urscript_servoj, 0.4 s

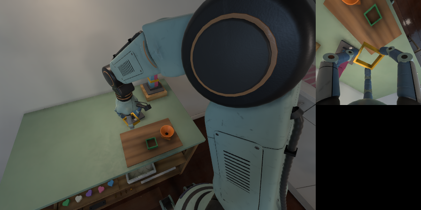R joints -22 13 108 -3 52 -86, 403 166 171, 0 0 -100, -34 94 0, 61, tips 0 -36 146, 35 18 147, -35 18 147. Torso joints 280. Base. Camera 43 180 667, 60 -25 -76, -38 -92 0
servoj([-0.3885, 0.2239, 1.8859, -0.0591, 0.9098, -1.4941])
rq_move(146)
set_thumb([0.000, -0.036, 0.146])
set_index([0.035, 0.018, 0.147])
set_middle([-0.035, 0.018, 0.147])
set_torso([0.280])
set_base([0.000, 0.000, 0.0000])

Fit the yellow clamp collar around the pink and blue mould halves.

servoj([-0.3037, 0.3734, 1.4758, -0.0406, 1.1708, -1.5284])
rq_move(173)
set_thumb([0.000, -0.034, 0.145])
set_index([0.026, 0.016, 0.144])
set_middle([-0.026, 0.016, 0.145])
set_base([0.000, 0.000, 0.0003])
